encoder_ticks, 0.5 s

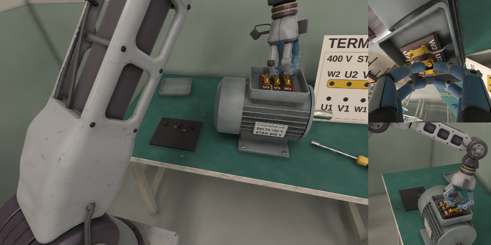R joints 26 38 72 -19 82 0, 827 -345 236, -30 -21 -93, 90 -39 -20, 13, tips 18 -14 131, 18 15 131, -18 14 130, -18 -14 130. Torso joints 305. Base. Camera 275 -214 535, 70 23 -68, 25 -96 -7
2347,2478,2863,1832,2981,2050,13,18,-14,131,18,15,131,-18,14,130,-18,-14,130,305,0,0,2048

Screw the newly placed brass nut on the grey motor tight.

2334,2367,3055,1775,2690,1519,14,18,-14,131,18,15,131,-18,14,130,-18,-14,130,305,0,0,2048
